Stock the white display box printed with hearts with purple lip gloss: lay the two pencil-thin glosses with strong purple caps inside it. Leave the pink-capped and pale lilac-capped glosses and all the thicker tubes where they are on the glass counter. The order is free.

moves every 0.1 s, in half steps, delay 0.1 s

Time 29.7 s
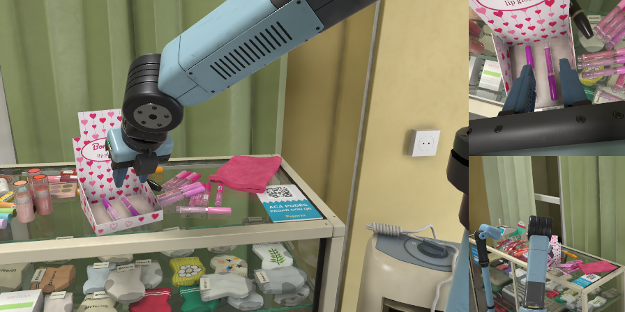C520 R456567410467577555585500552038e564473335

R528428454500500500540
R524442459500500500540
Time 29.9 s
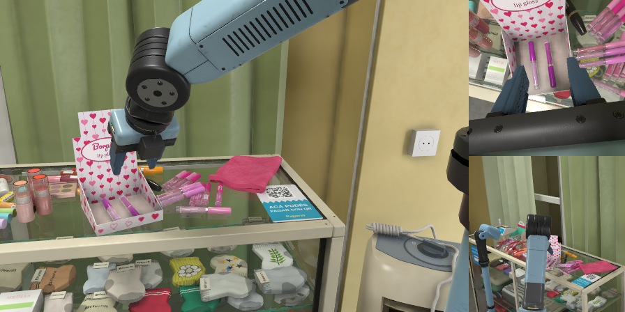C520 R459559405466577555585500552056e570469330

R518460470500500500533
R512472483
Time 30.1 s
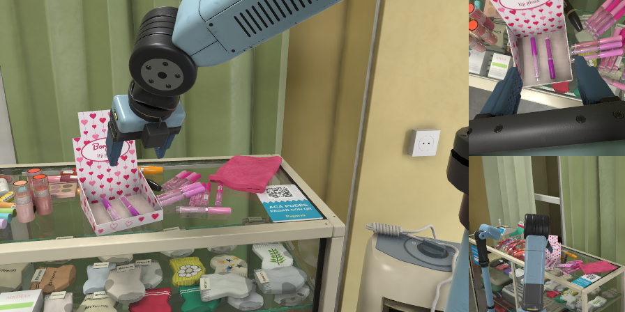C520 R462553400466577555585500552074e574466326

R506486494
hold
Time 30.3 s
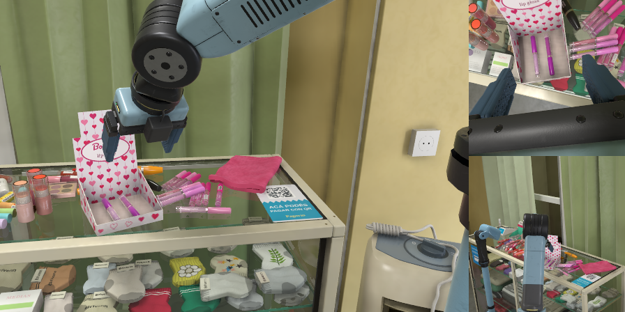C520 R463551399466577555585500552092e576465323

hold
hold
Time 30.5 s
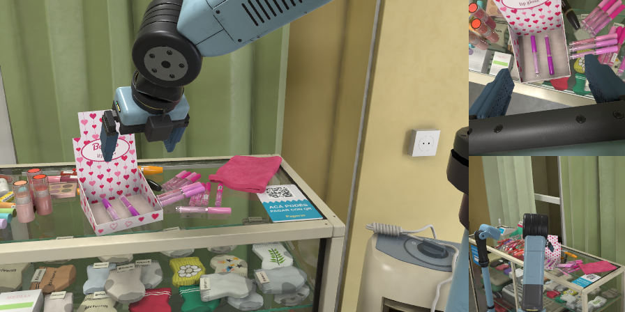C520 R463551399466577555585500552093e576465323

hold
hold
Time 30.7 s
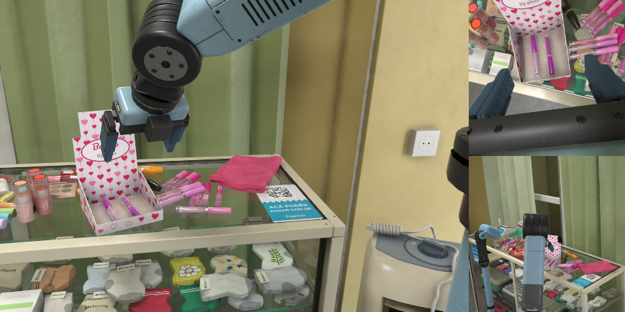C520 R463551399466577555585500552093e576465323

hold
hold
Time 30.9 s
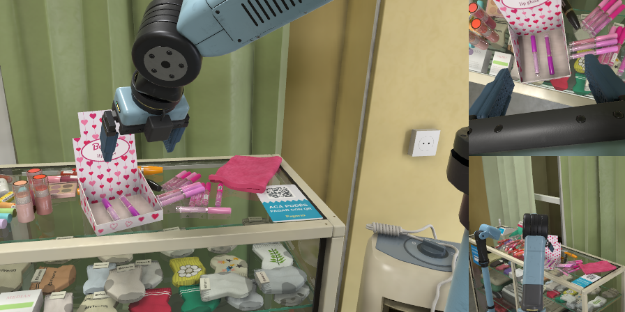C520 R463551399466577555585500552093e576465323

hold
hold
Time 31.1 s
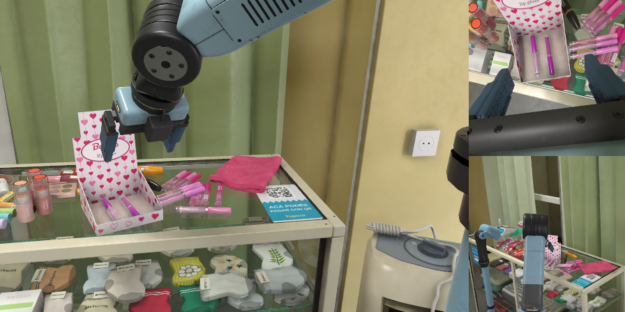C520 R463551399466577555585500552093e576465323

done
